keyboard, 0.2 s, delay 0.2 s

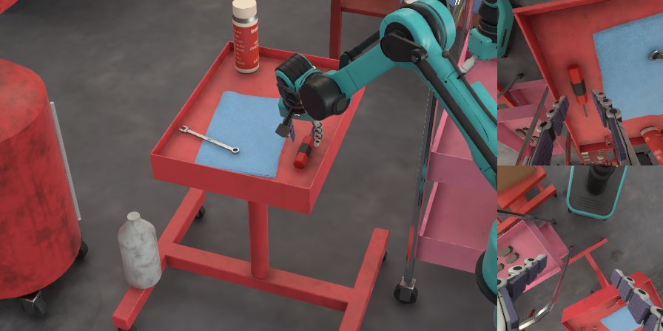R 463 1067 1432, 0 100 0, -91 0 -42, 116. L 89 1241 1518, 10 94 33, -96 0 30, 48. Camera 1304, -2 66 75, 100 3 0

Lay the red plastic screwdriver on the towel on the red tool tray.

L> d1 f5
